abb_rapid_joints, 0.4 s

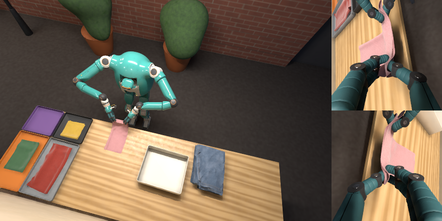R joints 57 57 -62 124 -137 53 -116, 451 -58 904, 48 49 -72, 76 18 63, 0, tips 0 -7 147, 12 5 147, -12 6 148. L joints 59 57 -65 124 -138 51 -113, 453 57 906, 49 -50 -72, -75 17 -63, 0, tips 0 7 146, 12 -3 147, -12 -4 148. Torso joints 486. Base. Camera 1098 512 2483, -48 -6 -87, -23 97 5
T_ROB_R: MoveAbsJ [56.8,56.5,-61.9,123.9,-137.0,53.2,-116.1], vmax, fine, tool0;
T_ROB_R: g_MoveTo 0.0;
T_ROB_R: Set_thumb [0.0,-7.0,146.5];
T_ROB_R: Set_index [11.5,5.1,147.4];
T_ROB_R: Set_middle [-11.5,6.0,148.3];
T_ROB_L: MoveAbsJ [59.3,57.5,-65.0,124.1,-138.2,51.3,-113.0], vmax, fine, tool0;
T_ROB_L: g_MoveTo 0.0;
T_ROB_L: Set_thumb [0.0,6.5,145.5];
T_ROB_L: Set_index [11.5,-3.4,146.7];
T_ROB_L: Set_middle [-11.5,-4.1,147.8];
Set_torso [486.1];
Set_base [0.0,0.0,0.0];

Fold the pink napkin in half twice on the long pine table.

T_ROB_R: MoveAbsJ [63.9,59.5,-58.6,127.4,-125.6,58.4,-115.7], vmax, fine, tool0;
T_ROB_R: g_MoveTo 0.1;
T_ROB_R: Set_thumb [0.0,22.3,128.2];
T_ROB_R: Set_index [11.5,-17.7,134.8];
T_ROB_R: Set_middle [-11.5,-19.3,134.5];
T_ROB_L: MoveAbsJ [66.6,60.6,-61.9,127.4,-126.4,56.3,-113.2], vmax, fine, tool0;
T_ROB_L: Set_thumb [0.0,-20.1,129.7];
T_ROB_L: Set_index [11.5,17.6,134.8];
T_ROB_L: Set_middle [-11.5,19.8,134.8];
Set_base [-0.1,0.0,0.0];
